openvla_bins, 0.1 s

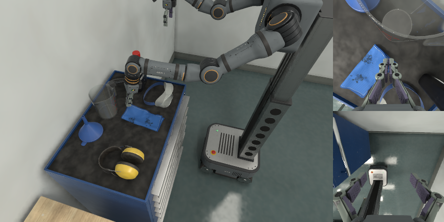R 11 -574 1315, 1 64 77, 29 -74 61, 106. L -191 -42 1031, -23 68 70, -33 -73 60, 1. Camera 1789, 0 -64 -77

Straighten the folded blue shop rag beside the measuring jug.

128 128 128 128 128 128 255 129 125 132 128 128 127 0
